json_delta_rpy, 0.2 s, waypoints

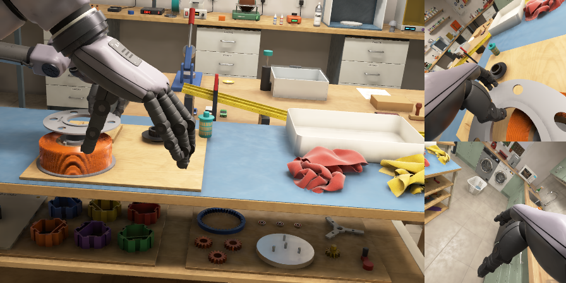R 487 -386 320, 0 0 -100, 100 0 0, 96, tips 15 -12 123, 26 105 124, 5 106 125, -16 106 122, -40 102 103. L 278 383 108, -1 1 -100, -76 -65 0, 52, tips 15 -14 124, 24 -81 125, 5 -82 125, -12 -42 56, -28 -39 51. Base. Camera 583 -985 557, -1 94 -35, 100 3 6

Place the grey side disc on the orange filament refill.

{"right": {"position": {"x": 0.3, "y": 0.1, "z": 0.4}, "rotation": {"roll": 0.1, "pitch": 0.0, "yaw": 0.0}}, "left": {"position": {"x": 12.9, "y": -62.0, "z": -4.0}, "rotation": {"roll": -0.7, "pitch": -0.1, "yaw": -18.5}, "grip": 0.39, "thumb": {"thumb_x": 2.0, "thumb_y": -24.9, "thumb_z": -4.9}, "index": {"index_x": -1.0, "index_y": 13.3, "index_z": -1.6}, "middle": {"middle_x": 0.0, "middle_y": 13.2, "middle_z": -2.7}, "ring": {"ring_x": 0.2, "ring_y": 0.8, "ring_z": 0.5}, "little": {"little_x": 0.2, "little_y": -0.1, "little_z": -0.1}}}
